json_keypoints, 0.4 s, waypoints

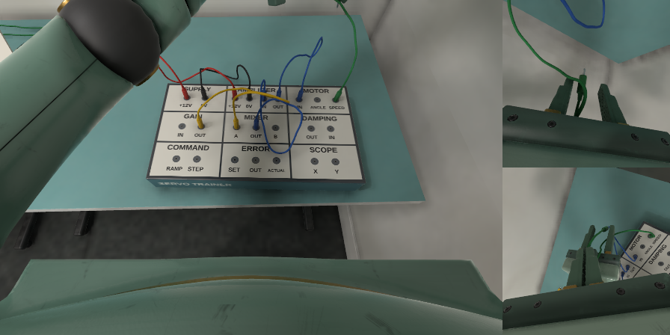R 660 -149 366, 47 -6 -88, -73 -59 -35, 2. L 687 -173 241, 31 -67 -67, 91 42 0, 40. Base. Head 0 66. Camera 178 0 501, 40 0 -91, 0 -100 0
{"right": {"points": [603.9, -142.1, 472.1, 668.0, -142.7, 370.1, 652.0, -155.7, 362.5]}, "left": {"points": [649.5, -92.4, 321.1, 714.1, -160.5, 240.7, 660.0, -185.6, 240.6]}, "base": [0.0, 0.0, 0.000], "head": [0.001, 1.154]}

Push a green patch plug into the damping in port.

{"right": {"points": [603.8, -142.0, 472.1, 667.3, -143.1, 369.8, 652.5, -155.1, 362.8]}, "left": {"points": [650.2, -92.3, 320.9, 696.3, -169.0, 240.3, 678.1, -177.3, 240.2]}, "base": [-0.3, -0.2, 0.000]}
